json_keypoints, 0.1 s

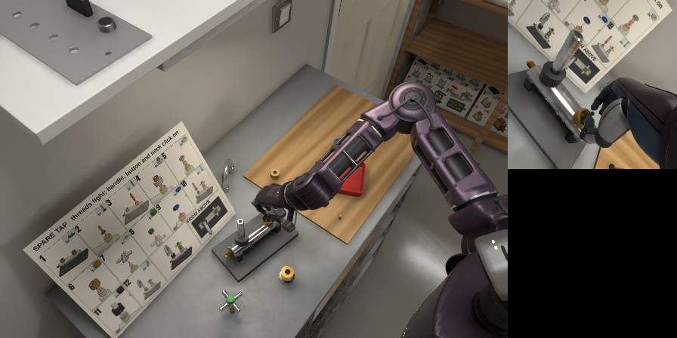R 503 -59 89, 0 0 -100, 100 7 0, 6, tips 14 25 89, 15 51 90, 5 37 61, -8 34 55, -18 33 49. Base. Camera 193 365 965, 39 -47 -79, -78 -63 -1
{"arm": {"points": [502.5, -58.7, 209.2, 489.6, -59.6, 89.1, 516.0, -57.8, 89.2], "thumb": [14.2, 24.6, 89.2], "index": [15.3, 50.8, 90.1], "middle": [5.3, 36.6, 61.4], "ring": [-8.3, 33.5, 54.5], "little": [-18.0, 32.8, 49.0]}, "base": [0.0, 0.0, 0.000]}

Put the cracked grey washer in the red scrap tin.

{"arm": {"points": [502.0, -59.6, 209.6, 487.8, -60.5, 89.6, 516.8, -58.6, 89.6], "thumb": [14.1, 24.1, 90.1], "index": [14.4, 54.3, 91.3], "middle": [5.3, 36.5, 62.6], "ring": [-8.3, 33.5, 55.4], "little": [-17.9, 32.8, 49.8]}, "base": [0.0, -0.1, 0.000]}
